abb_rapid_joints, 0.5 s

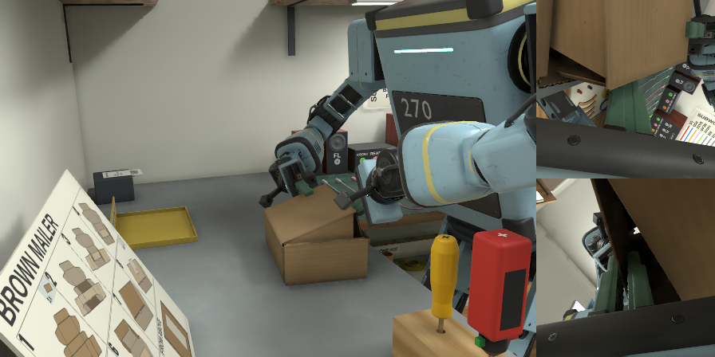R joints 13 62 -38 117 -24 41 -8, 302 -150 931, 15 99 0, -33 5 -94, 6. L joints 93 44 -112 133 64 -20 87, 268 -3 935, -9 -81 -57, -6 -57 82, 0. Torso joints 478. Base. Camera 753 798 1230, -34 -91 -24, -93 36 -3
T_ROB_R: MoveAbsJ [13.4,62.4,-37.6,117.4,-24.1,40.8,-8.3], vmax, fine, tool0;
T_ROB_R: g_MoveTo 6.4;
T_ROB_L: MoveAbsJ [93.4,43.6,-111.6,132.9,64.1,-20.1,86.7], vmax, fine, tool0;
T_ROB_L: g_MoveTo 0.0;
Set_torso [477.8];
Set_base [0.0,0.0,0.0];

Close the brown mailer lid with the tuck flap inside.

T_ROB_R: MoveAbsJ [13.5,62.4,-37.7,117.1,-24.3,41.2,-8.5], vmax, fine, tool0;
T_ROB_R: g_MoveTo 4.9;
T_ROB_L: MoveAbsJ [96.8,39.4,-104.0,136.9,61.1,-34.5,102.0], vmax, fine, tool0;
T_ROB_L: g_MoveTo 0.3;
Set_base [-0.1,0.1,0.0];
